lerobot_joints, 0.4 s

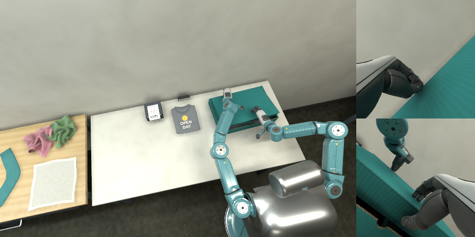R joints 141 22 -107 112 47 -76 99, 651 -40 119, 45 1 -89, 89 2 45, 50, tips 17 16 124, 21 80 125, 4 80 125. L joints 120 11 -94 47 63 -41 44, 861 82 90, 38 -10 -92, -91 13 -39, 0, tips 14 -49 122, 21 -55 127, 4 -52 126. Torso joints 76. Base. Camera 170 503 1344, 43 -4 -90, -20 -98 -5
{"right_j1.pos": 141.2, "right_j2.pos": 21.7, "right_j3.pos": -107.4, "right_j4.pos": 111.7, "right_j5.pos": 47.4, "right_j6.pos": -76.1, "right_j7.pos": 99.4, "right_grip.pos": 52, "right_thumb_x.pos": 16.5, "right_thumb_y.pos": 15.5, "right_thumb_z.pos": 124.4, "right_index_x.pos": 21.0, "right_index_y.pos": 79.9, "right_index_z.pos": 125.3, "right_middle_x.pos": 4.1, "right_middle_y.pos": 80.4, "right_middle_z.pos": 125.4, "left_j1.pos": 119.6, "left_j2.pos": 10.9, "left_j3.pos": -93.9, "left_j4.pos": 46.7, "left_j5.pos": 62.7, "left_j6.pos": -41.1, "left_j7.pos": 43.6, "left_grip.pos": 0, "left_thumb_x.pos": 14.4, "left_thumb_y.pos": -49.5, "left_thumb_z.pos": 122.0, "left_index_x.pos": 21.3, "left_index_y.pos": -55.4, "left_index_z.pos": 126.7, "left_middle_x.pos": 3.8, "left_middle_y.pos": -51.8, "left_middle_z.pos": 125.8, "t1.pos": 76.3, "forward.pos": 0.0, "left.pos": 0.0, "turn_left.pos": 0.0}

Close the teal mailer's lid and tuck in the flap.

{"right_j1.pos": 139.9, "right_j2.pos": 21.1, "right_j3.pos": -108.3, "right_j4.pos": 112.7, "right_j5.pos": 43.9, "right_j6.pos": -77.3, "right_j7.pos": 102.2, "right_grip.pos": 38, "right_thumb_x.pos": 21.7, "right_thumb_y.pos": 23.6, "right_thumb_z.pos": 124.3, "right_index_x.pos": 20.9, "right_index_y.pos": 79.8, "right_index_z.pos": 125.3, "right_middle_x.pos": 4.2, "right_middle_y.pos": 80.1, "right_middle_z.pos": 125.6, "left_j1.pos": 118.9, "left_j2.pos": 10.5, "left_j3.pos": -93.9, "left_j4.pos": 46.0, "left_j5.pos": 63.3, "left_j6.pos": -41.1, "left_j7.pos": 42.9, "left_grip.pos": 0, "left_thumb_x.pos": 15.6, "left_thumb_y.pos": -48.2, "left_thumb_z.pos": 122.6, "left_index_x.pos": 20.3, "left_index_y.pos": -47.3, "left_index_z.pos": 124.0, "left_middle_x.pos": 4.2, "left_middle_y.pos": -47.5, "left_middle_z.pos": 124.1, "t1.pos": 75.7, "forward.pos": 0.0, "left.pos": 0.2, "turn_left.pos": 0.0}
